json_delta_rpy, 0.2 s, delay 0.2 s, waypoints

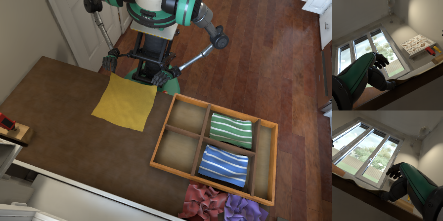R 381 -136 777, 92 34 -20, 19 7 98, 60, tips 15 9 125, 21 84 125, 4 84 125, -12 85 122, -27 87 110. L 381 135 778, 92 -33 -20, -19 7 -98, 60, tips 15 -10 125, 21 -84 125, 4 -84 125, -12 -85 122, -27 -87 109. Base. Camera 1050 348 1764, -47 -8 -88, -30 95 7

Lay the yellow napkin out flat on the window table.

{"right": {"position": {"x": -0.3, "y": 0.6, "z": -5.1}, "rotation": {"roll": -0.3, "pitch": 0.4, "yaw": 0.0}, "grip": 0.49, "thumb": {"thumb_x": 0.1, "thumb_y": 7.2, "thumb_z": 0.0}, "index": {"index_x": 0.0, "index_y": -7.5, "index_z": 0.0}, "middle": {"middle_x": 0.0, "middle_y": -7.4, "middle_z": 0.0}, "ring": {"ring_x": 0.0, "ring_y": -7.5, "ring_z": 0.0}, "little": {"little_x": -0.4, "little_y": -5.3, "little_z": 0.1}}, "left": {"position": {"x": -1.1, "y": 0.4, "z": -6.3}, "rotation": {"roll": 0.3, "pitch": 0.4, "yaw": 0.0}, "grip": 0.49, "thumb": {"thumb_x": 0.1, "thumb_y": -6.7, "thumb_z": 0.0}, "index": {"index_x": 0.0, "index_y": 7.5, "index_z": 0.0}, "middle": {"middle_x": 0.0, "middle_y": 7.5, "middle_z": 0.1}, "ring": {"ring_x": 0.0, "ring_y": 7.5, "ring_z": 0.0}, "little": {"little_x": 0.1, "little_y": 5.5, "little_z": 0.1}}, "base": {"forward": -0.3, "left": -0.1, "turn_left": 0.0}}
